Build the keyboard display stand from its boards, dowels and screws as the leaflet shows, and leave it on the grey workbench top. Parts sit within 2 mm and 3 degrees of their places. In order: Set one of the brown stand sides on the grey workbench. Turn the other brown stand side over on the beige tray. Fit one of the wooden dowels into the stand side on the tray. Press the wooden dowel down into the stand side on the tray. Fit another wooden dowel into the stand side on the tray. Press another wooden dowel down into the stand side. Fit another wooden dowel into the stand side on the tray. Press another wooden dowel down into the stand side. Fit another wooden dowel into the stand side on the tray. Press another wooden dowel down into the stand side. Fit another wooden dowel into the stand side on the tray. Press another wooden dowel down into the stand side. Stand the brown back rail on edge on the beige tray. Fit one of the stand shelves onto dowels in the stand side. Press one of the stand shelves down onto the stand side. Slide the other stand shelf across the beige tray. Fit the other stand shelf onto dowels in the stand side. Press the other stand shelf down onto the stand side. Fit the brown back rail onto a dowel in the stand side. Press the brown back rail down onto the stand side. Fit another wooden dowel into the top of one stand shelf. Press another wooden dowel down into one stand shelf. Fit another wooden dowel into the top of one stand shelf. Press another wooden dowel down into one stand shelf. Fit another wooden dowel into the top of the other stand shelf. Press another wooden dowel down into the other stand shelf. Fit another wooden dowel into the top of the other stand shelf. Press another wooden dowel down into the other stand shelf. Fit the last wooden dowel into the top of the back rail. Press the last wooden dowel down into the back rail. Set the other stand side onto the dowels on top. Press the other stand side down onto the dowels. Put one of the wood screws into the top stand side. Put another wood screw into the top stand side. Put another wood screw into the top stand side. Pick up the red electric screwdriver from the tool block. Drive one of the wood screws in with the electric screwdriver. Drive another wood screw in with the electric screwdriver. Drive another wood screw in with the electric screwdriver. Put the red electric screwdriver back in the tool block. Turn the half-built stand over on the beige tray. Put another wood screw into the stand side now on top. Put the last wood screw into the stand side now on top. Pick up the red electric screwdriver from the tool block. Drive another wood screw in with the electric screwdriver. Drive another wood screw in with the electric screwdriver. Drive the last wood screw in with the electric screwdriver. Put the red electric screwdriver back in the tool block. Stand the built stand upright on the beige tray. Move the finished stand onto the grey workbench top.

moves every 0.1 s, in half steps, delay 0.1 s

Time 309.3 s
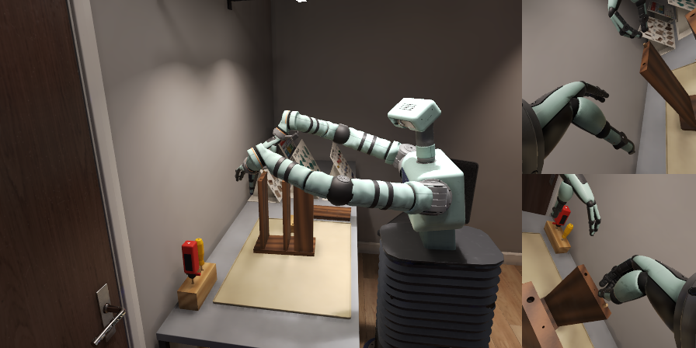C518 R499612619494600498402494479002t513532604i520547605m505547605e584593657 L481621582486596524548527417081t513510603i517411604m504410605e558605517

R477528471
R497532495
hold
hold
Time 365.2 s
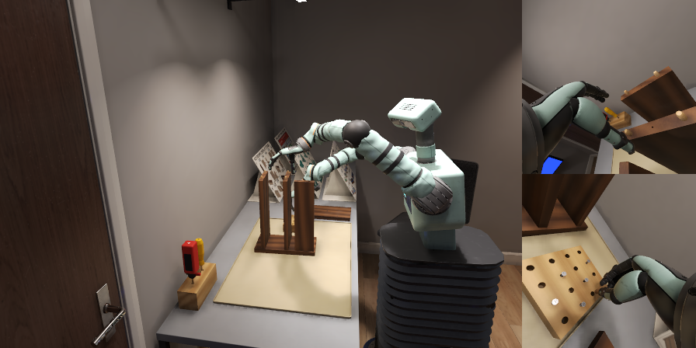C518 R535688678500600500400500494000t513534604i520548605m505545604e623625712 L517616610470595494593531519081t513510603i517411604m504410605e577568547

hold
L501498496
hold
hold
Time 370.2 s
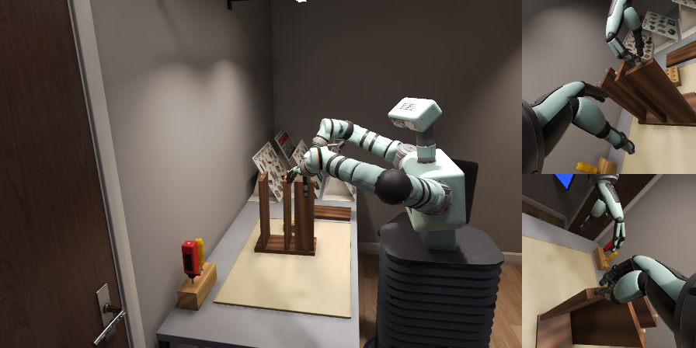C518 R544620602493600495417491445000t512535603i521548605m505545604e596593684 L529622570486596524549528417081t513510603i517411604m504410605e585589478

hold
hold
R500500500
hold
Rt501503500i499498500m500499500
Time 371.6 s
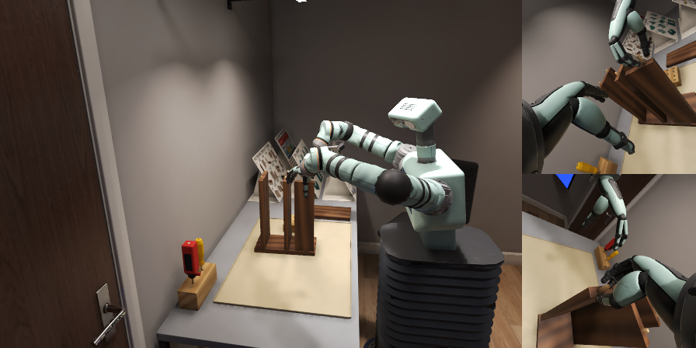C518 R544622602493600495417491445017t512524604i520554605m505554605e596594684 L530621570486596524549528417081t513510603i517411604m504410605e585589478

R504494501
R504478501
R503460505500502500500t500498500i500502500m500502500
R510458524496510499500
R518464545495520496500t500497500i500503500m500503500
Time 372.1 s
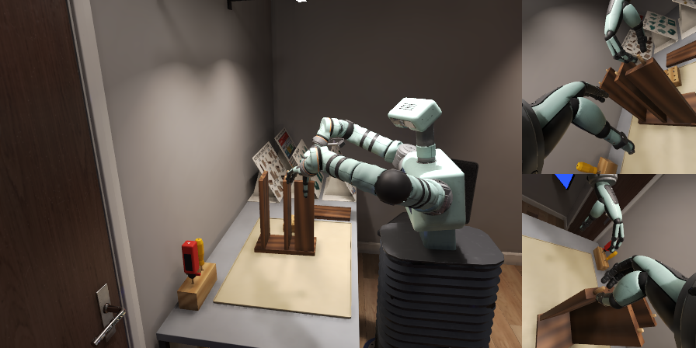C518 R544618602493600495417491445018t513524604i520555605m505555605e596592684 L529622570486596524549528417081t513510603i517411604m504410605e585589478

R526490570493528496500t500496500i500504500m500504500
R533516589491530495500t500497500i500503500m500503500
R533536595491528495500t500495500i500505500m500504500
R532550592493524494500t500497500i500502500m500502500
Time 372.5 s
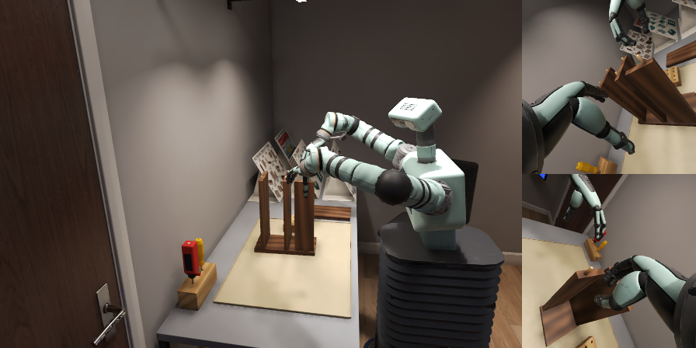C518 R550617619494599490407491465026t512520604i520559605m505559605e610591698 L530622570486596524549528417081t513510603i517411604m504410605e585589478

R531558588495522494500t500495500i500504500m500504500
R530560584497520497500t500498500i500502500m500502500
R529560579497518497500t500496500i500504500m500504500
R529564579495518494500t501498500i500502500m500502500
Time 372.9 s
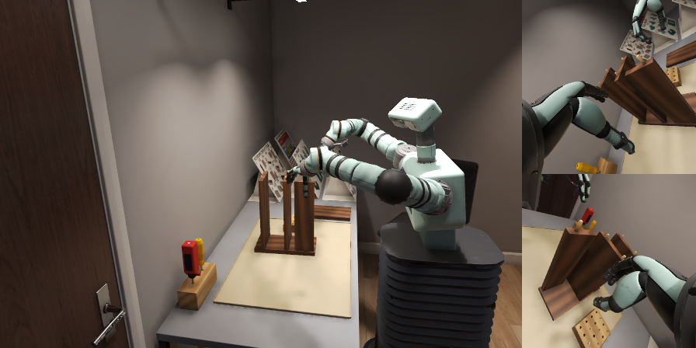C518 R556630638494599486402492482034t512516604i520563605m505563605e626597711 L529622571486596524549528417081t513510603i517411604m504410605e585589478

R527564579495516494500t501496500i500504500m500504500
R527564579497516497500t500498500i500502500m500502500
R527566579497516497500t500496500i500504500m500504500
R528566577497516497500t500498500i500502500m500502500
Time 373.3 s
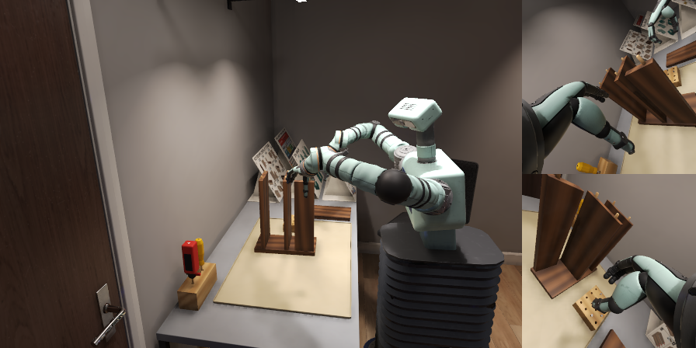C518 R562645656495598483400494495041t513513604i520566605m505566605e643601717 L530621571486596524549528417081t513510603i517411604m504410605e585589478

R528566577497516497500t500496500i500504500m500504500
R528566575497516497500t500498500i500502500m500502500 L505496504500502500500
R528566577497516497500t500497500i500502500m500502500 L515492534500510500500
R527566579497516497500 L527488564502518501500
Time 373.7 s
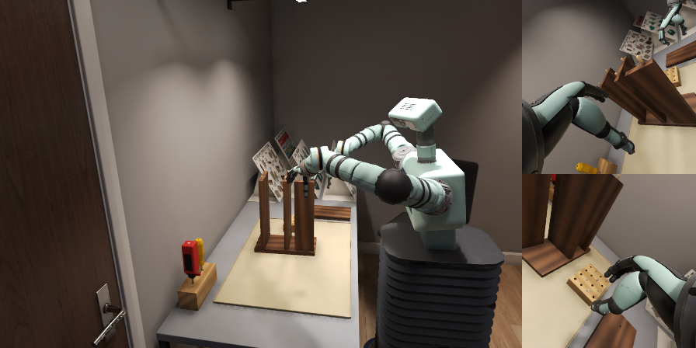C518 R567659671495598481400496506048t513510605i520570605m505570605e654601717 L530621571486596524548528417081t513510603i517411604m504410605e585589478

R527566579497516497500t500499500 L534484576502520501500
R529566579497518497500 L535484579501522502500e467486551
R529564579497518497500 L535486579503522503500
R530562577494518498500 L536486577504522501500
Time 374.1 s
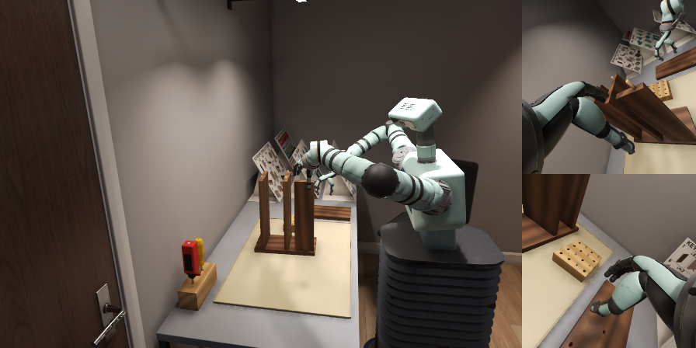C518 R573676691495597478402499520050t513508605i520570605m505570605e662601717 L537619590489596527533529410081t513510603i517411604m504410605e576586490

R529560579494518498500 L534484576504522501500
R526554574497518497500 L531486572504520501500
R516530544499512498500 L521492543
R507506512
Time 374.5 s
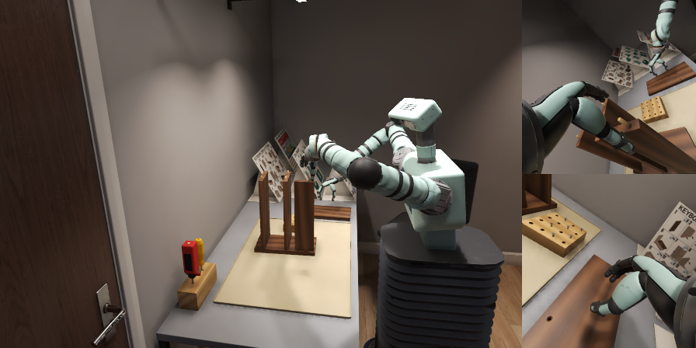C518 R579689707494596474405502533050t513508605i520570605m505570605e663603717 L544616606493595530519530407081t513510603i517411604m504410605e570586501

R502496499
hold
L501496496500502500500
hold
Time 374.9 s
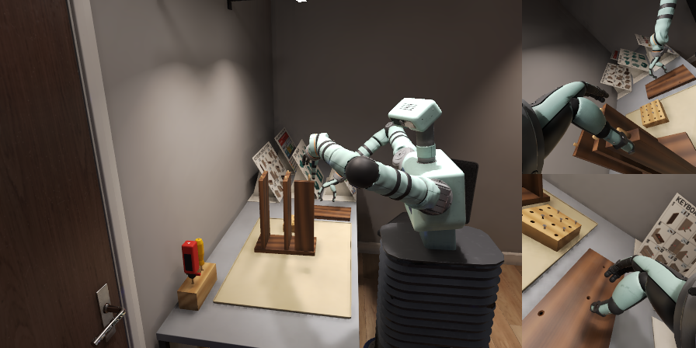C518 R579690708494597475406502533050t513508605i520570605m505570605e663603717 L544616606493595530519531407081t513510603i517411604m504410605e570586501

L502498499500500500500
hold
hold
hold
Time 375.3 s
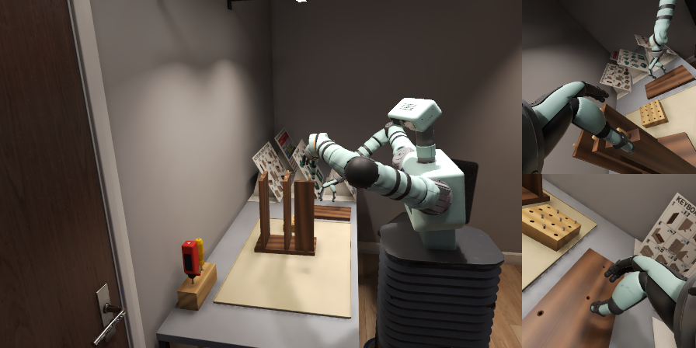C518 R579690708494597475406502533050t513508605i520570605m505570605e663603717 L545616607494595530519531407081t513510603i517411604m504410605e570586501

hold
R501496496 L501498496
R500496494 L500498494
hold
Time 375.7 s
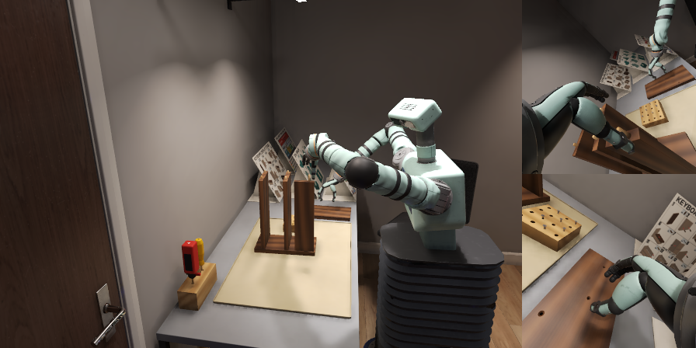C518 R579690708494597475406502533050t513508605i520570605m505570605e663603717 L544616606494595530519531407081t513510603i517411604m504410605e570586500

R502496494
L503496497
R502496499
L502506499
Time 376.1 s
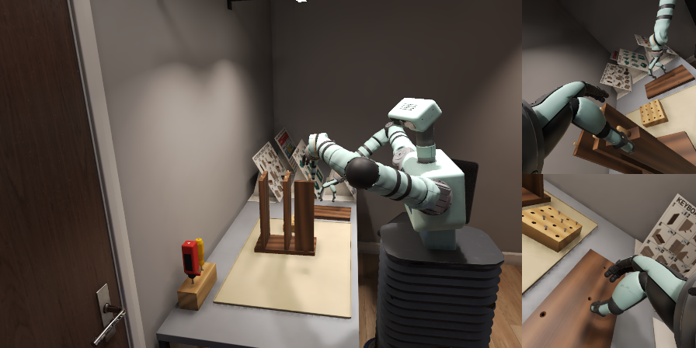C518 R579689707494597475406502533050t513508605i520570605m505570605e663603717 L544616606494595530519531407081t513510603i517411604m504410605e570586500

L502530499
L503554497e494514498
L501562496
L501560496
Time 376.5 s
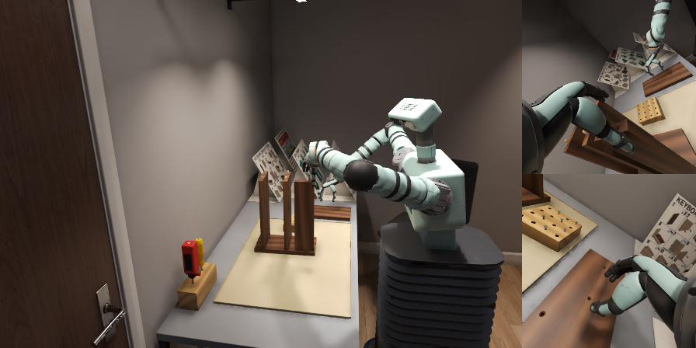C518 R579689708494597475406502533050t513508605i520570605m505570605e663603717 L544625606494595530519531407081t513510603i517411604m504410605e569588500

L503556497
L502548499
L502534501
L502526501500498500500
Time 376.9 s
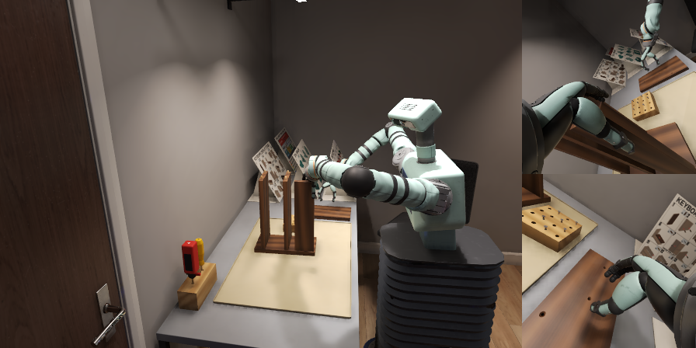C518 R579689708494597475406502533050t513508605i520570605m505570605e663603717 L544637606494595530519531407081t513510603i517411604m504410605e567592500

L502528499
L501532498
L498534499
L498534501
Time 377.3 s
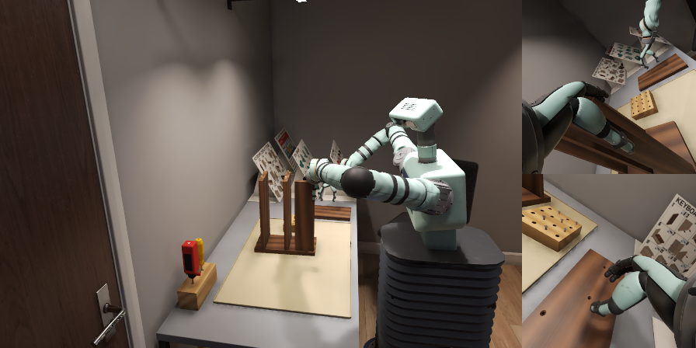C518 R579689708493597475406502533050t513508605i520570605m505570605e663603717 L545639607493595530519531407081t513510603i517411604m504410605e566593501

L498536499
L496536499
L496534499
L497528497
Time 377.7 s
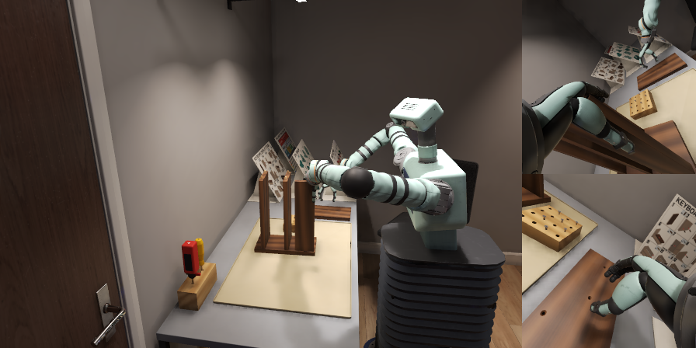C518 R579689707493597475406502533050t513508605i520570605m505570605e662603718 L545641607493595530519530407081t513511603i517411604m504410605e566594502

L497510495502500499500
L498488493e506492493
L498460493
L504430495
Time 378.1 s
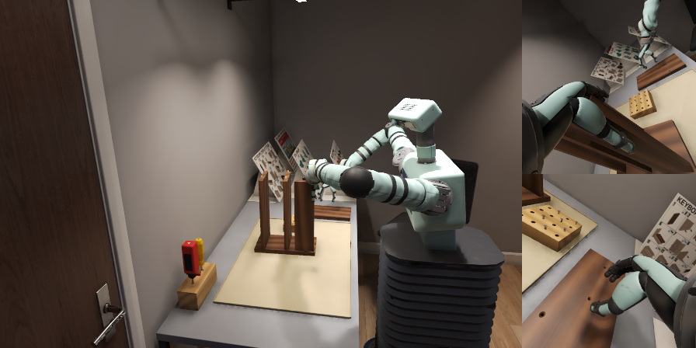C518 R578690708494597475406503533050t513508605i520570605m505570605e663603717 L544637606494595530519530407081t513511603i517411604m504410605e567592500

L507420496
L505420497
L501422496
L501426498
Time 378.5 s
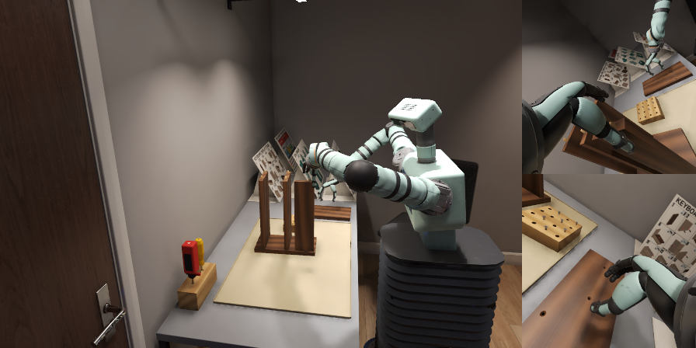C518 R579689708493597475406502533050t513508605i520570605m505570605e663603717 L545622606494595530519531407081t513510603i517411604m504410605e569588500

L501428498
L501438498
L503466497
L503490497
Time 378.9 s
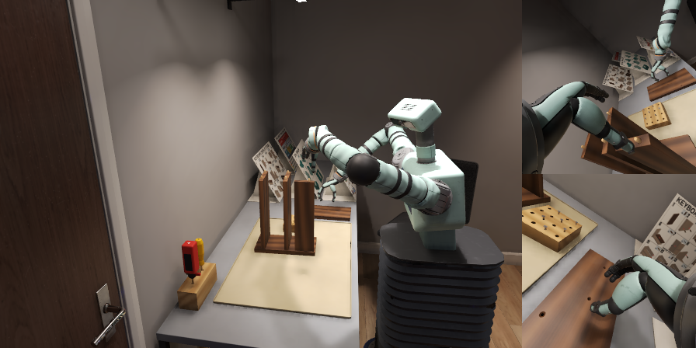C518 R579689708494597475406502533050t513508605i520570605m505570605e663603717 L544608606494595530519531407081t513510603i517411604m504410605e571584501

hold
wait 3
Rt500499500i500502500m500501500
Rt500494501i499507501m500504501
Rt500488500i498513500m499511501
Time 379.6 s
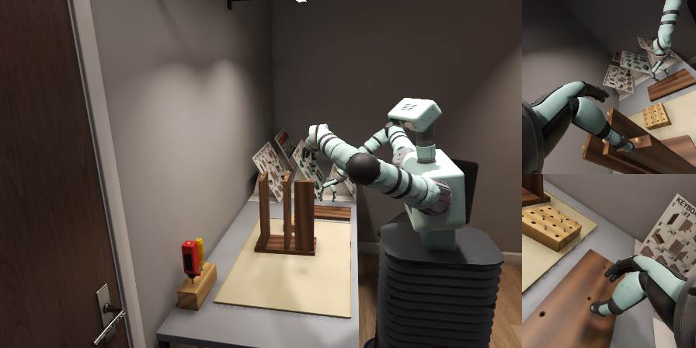C518 R579689708494597475406502533051t513508605i520571605m505571605e663603717 L544608606494595530519531407081t513510603i517411604m504410605e571584501

Rt500484499i498514499m498516500
Rt500487498i498512498m498515499
hold
hold
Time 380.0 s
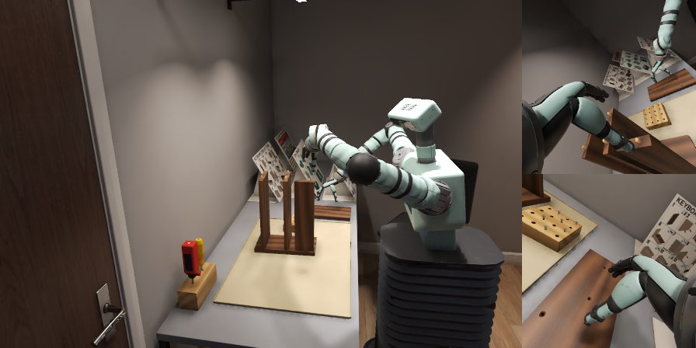C518 R579689708494597475406502533081t512491604i518589604m503589605e663603717 L544608606494595530519531407081t513510603i517411604m504410605e571584501

Rm500501500
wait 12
R506496493501502502500t500502501i500497501m500498500 L526534512499484502500t500497501i500503501m500501500e513472506
R511494491501502504500t500503501i500496501m500496500 L550570527497470503500t500494501i500506501m500505500
R515492490501502504500m500497500 L554580536498468501500t500494501i500507501
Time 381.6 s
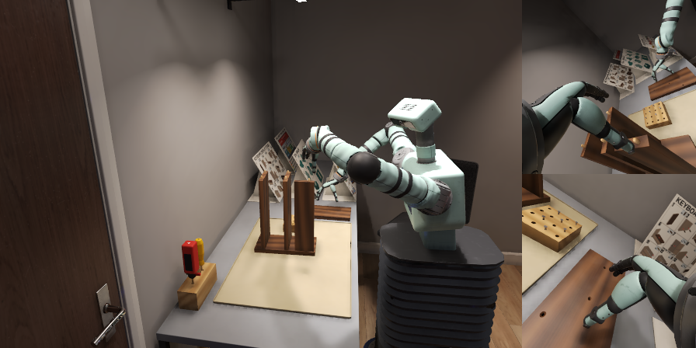C518 R579689707493597475406502534081t512490603i518589604m503589605e663602717 L546612607492595530524531408081t513510603i517411604m504411605e572581501

R515494490499502504500i500496501m500497500 L542586543501468496500t500494500i500507500m500505500
R513494491499502504500t500502501i500497501 L527588550505468491500t500495500i500505500m500505500
R511494491498502506500t500506501i500494501m500497500 L516588553508468488500t500495500i500505500m500505500
R510492493t500505500i500496500m500495500 L511586555508468486500t500495500i500504500m500505500
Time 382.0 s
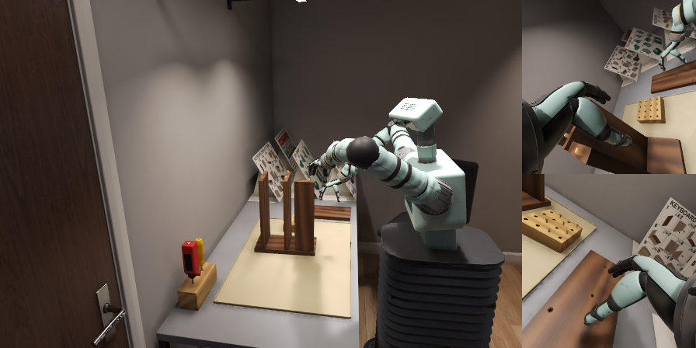C518 R582688706489596475406499535079t513493604i517584605m503585605e665600716 L555631617488596527547529417071t513502604i517421605m504417605e571576514

R512492493499500504500t500507500i500497499m500495500 L511584557510470486500t500495500i500506500m500505500
R511490497498498506500t500508500i500498499m500495500 L512582560510468486500t500495500m500505500
R509488498499496504500t500507499i500496500m500493500 L513582562508468486500t500495500i500505500m500505500
R504486501499496502500t500505498i500494500 L513582564506468485500t500496500m500505500
